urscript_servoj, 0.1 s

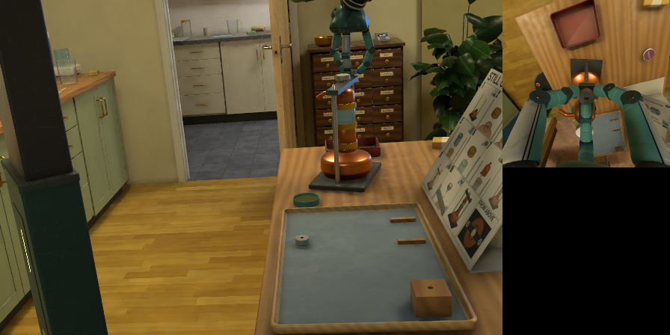R joints 12 67 29 39 -108 78, 649 -54 260, 0 0 -100, 14 -99 0, 26, tips 0 -21 152, 19 11 152, -18 10 153. Torso joints 843. Base. Camera -284 -1184 484, 46 83 -30, 86 -50 -9
servoj([0.2113, 1.1720, 0.5095, 0.6876, -1.8807, 1.3661])
rq_move(210)
set_thumb([0.000, -0.021, 0.152])
set_index([0.019, 0.011, 0.152])
set_middle([-0.018, 0.010, 0.153])
set_torso([0.843])
set_base([0.000, 0.000, 0.0000])

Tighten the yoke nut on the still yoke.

servoj([0.2108, 1.1759, 0.4996, 0.6862, -1.8758, 1.3631])
rq_move(242)
set_thumb([0.000, -0.016, 0.152])
set_index([0.014, 0.008, 0.152])
set_middle([-0.017, 0.010, 0.152])
set_base([0.000, 0.000, -0.0002])
